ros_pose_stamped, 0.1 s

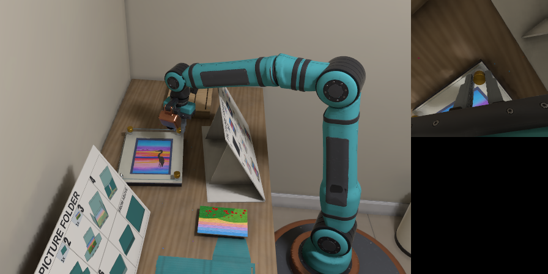R 663 242 53, 0 0 -100, -89 -45 0, 21. Base. Camera -342 1015 1001, 59 -53 -61, -65 -76 4
pose: {position: {x: 0.6634, y: 0.2415, z: 0.0528}, orientation: {x: -0.850, y: 0.526, z: -0.002, w: 0.001}}
gripper: {position: 0.0211}
base: {forward: 0.0000, left: 0.0000, turn_left: 0.000}

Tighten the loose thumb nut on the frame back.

pose: {position: {x: 0.6635, y: 0.2417, z: 0.0524}, orientation: {x: -0.640, y: 0.769, z: -0.002, w: -0.001}}
gripper: {position: 0.0121}
base: {forward: 0.0001, left: -0.0001, turn_left: 0.000}
